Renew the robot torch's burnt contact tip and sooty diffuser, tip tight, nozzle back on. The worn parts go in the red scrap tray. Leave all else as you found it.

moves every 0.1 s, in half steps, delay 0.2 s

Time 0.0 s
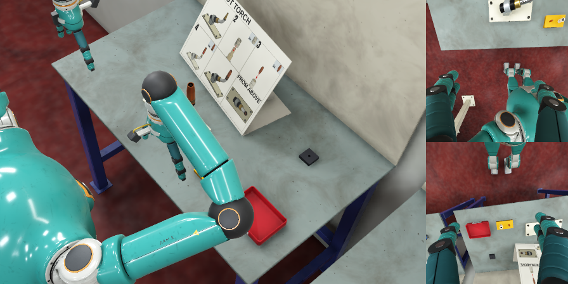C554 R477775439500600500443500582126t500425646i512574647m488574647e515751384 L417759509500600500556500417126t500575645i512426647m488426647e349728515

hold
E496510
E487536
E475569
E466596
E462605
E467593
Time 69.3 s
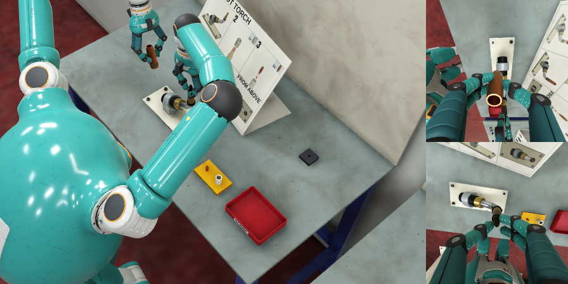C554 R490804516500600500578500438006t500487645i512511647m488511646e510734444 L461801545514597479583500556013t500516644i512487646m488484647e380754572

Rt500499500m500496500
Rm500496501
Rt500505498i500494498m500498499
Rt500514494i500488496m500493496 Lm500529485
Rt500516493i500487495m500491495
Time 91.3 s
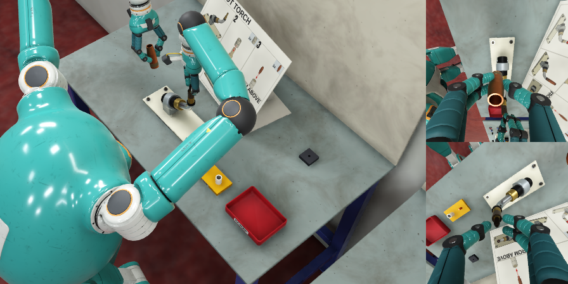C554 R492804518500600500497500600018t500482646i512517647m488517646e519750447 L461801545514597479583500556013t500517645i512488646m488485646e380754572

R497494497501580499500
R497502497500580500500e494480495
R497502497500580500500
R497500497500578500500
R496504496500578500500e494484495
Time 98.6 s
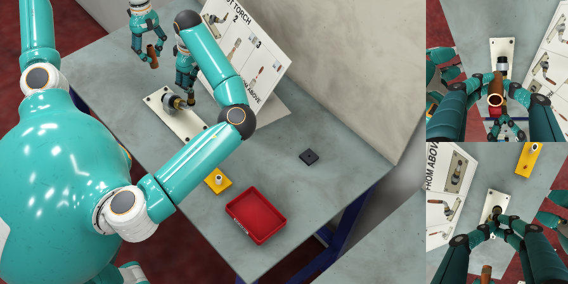C554 R490803517500600500465500406000t500491645i512509647m488500644e521762452 L461801545514597479583500556013t500517645i512488646m488484646e380755572

R499498499500466500500
R499500499500484500500
hold
hold
hold
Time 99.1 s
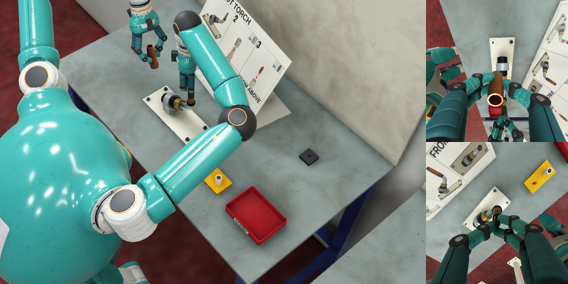C554 R490803517500600500492500400000t500491645i512509647m488500644e521762452 L461801545514597479583500556013t500517645i512488646m488484646e380753572

hold
R500498500
hold
R500496500
R499496499
R499494499
hold
R500492500
R499500499
Rt500510496i500486494
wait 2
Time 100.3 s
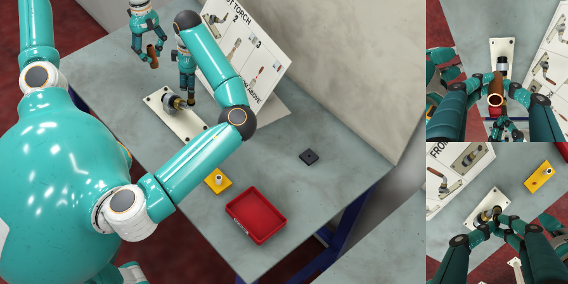C554 R490803517500600500492500400000t500491645i512509647m488500644e521762451 L461801546514597479583500556013t500517645i512488646m488484646e380753572

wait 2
Rt500506498i500492497m500499500
Rt500501500i500499500m500499500
Rt500499500i500501500m500501500
Rt500497500i500503500m500503500
R500500500t500496500i500504500m500505500
Rt500493499i500507499m500511501
Rt500494500m500512502
Rt500496500i500503500m500511502
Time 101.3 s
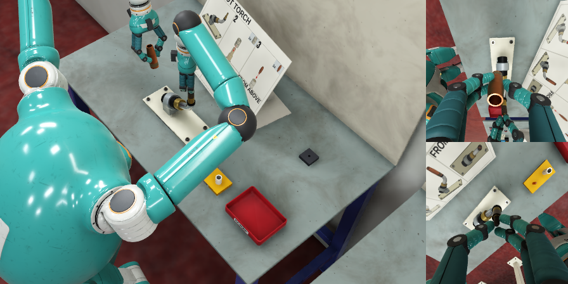C554 R489803517500600500492500400006t500486646i512514647m488505644e521762451 L461801545514597479583500556013t500517645i512488646m488484646e380753572

Ri500501500
Rm500504501
R500500500500508500500
R500500500500522500500
R500500503500542500500
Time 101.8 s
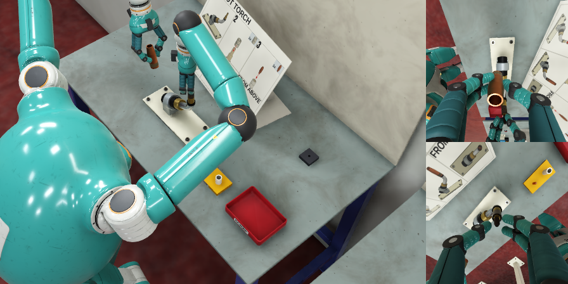C554 R489803517500600500490500400017t500482645i512517647m488516646e521762451 L461801545514597479583500556013t500517645i512488646m488484646e380753572

R502500504500562500500
R502500504500576500500
R503500503500578500500e497486497
R501500501500580500500 Le500500500
R504500501500580500500
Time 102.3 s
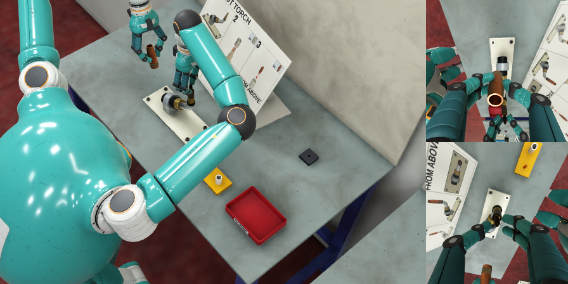C554 R490803518500600500438500421017t500482645i512517647m488516646e520761452 L461801546514597479583500556013t500517645i512488646m488484646e380753572

R504506501499580501500e500494497
R504494501500578500500
R503498500500578500500
R506504500500580500500
R506500500500580500500e500486494
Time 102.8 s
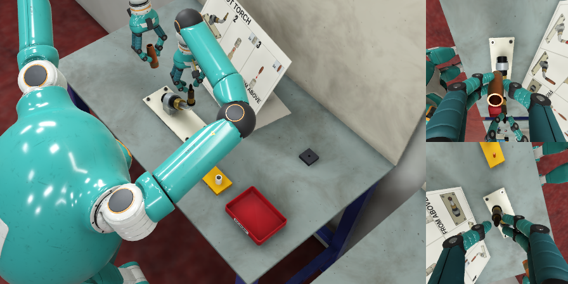C554 R490803518500600500402500483017t500482645i512517647m488516646e520758451 L461801545514597479583500556013t500517645i512488646m488484646e379752572

R506500500500580500500 Le501508501
R504500498500580500500
R504502498500580500500e500488494
R503496497500578500500
R503500497500578500500
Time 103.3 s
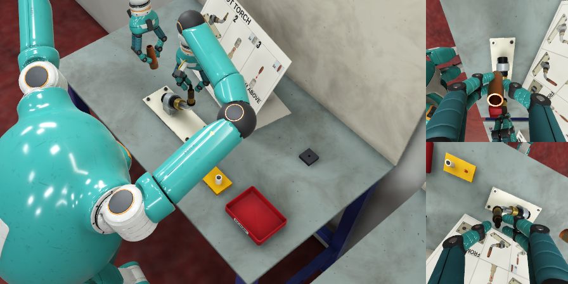C554 R492803518500600500416500554017t500482645i512517647m488516646e520756450 L461801546514597479583500556013t500517645i512488646m488484646e380753572

R503504497500580500500
R503498497500580500500e500484492
R501500496500580500500 Le500506500
R498498496500580500500e497482492
R500504494500578500500
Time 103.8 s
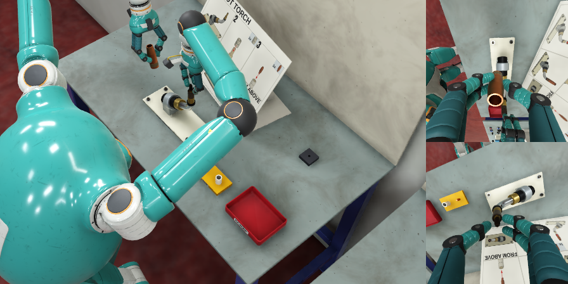C554 R492803518500600500474500596017t500482645i512517647m488516646e520752448 L462801545514597479583500556013t500517645i512488646m488484646e379752572

R498490496503578500500
R498502493500580500500
R498500496500580500500e494482495
R497502497500578500500
R497500497500578500500
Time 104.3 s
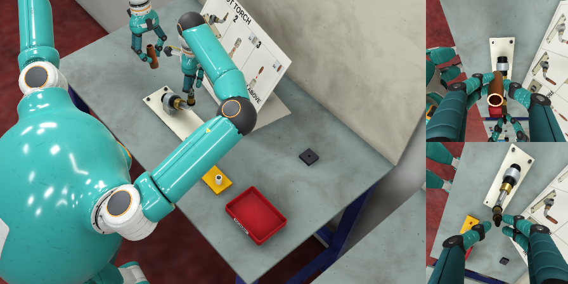C554 R492803517500600500545500589017t500482645i512517647m488516646e519748446 L461801545514597479583500556013t500517645i512488646m488484646e380754572

R497498497500580500500e493482496
R497500497501580501500
R496500499501578501500
R497500500499578501500e490480499
R496500502500580500500
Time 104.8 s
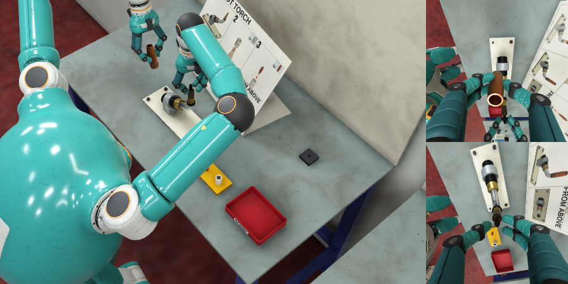C554 R492803516500600500593500536017t500482645i512517647m488516646e517744445 L461801545514597479583500556013t500517645i512488646m488484646e380754572

R496500502500580500500
R496504499499580501500
R496498502500580500500e484478499
R496500502500572500500
R496500502500556500500
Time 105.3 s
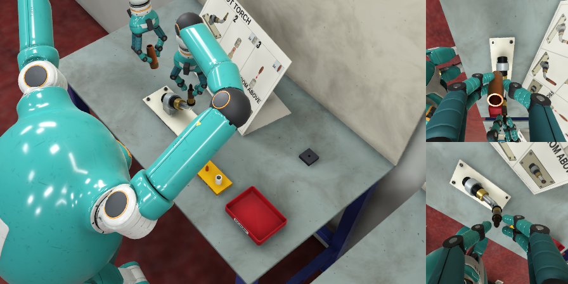C554 R491803516500600500593500464017t500482645i512517647m488516646e514739445 L462801545514597479583500556013t500517645i512488646m488484646e380753572

R499500501500536500500
R499500501500516500500
hold
hold
hold
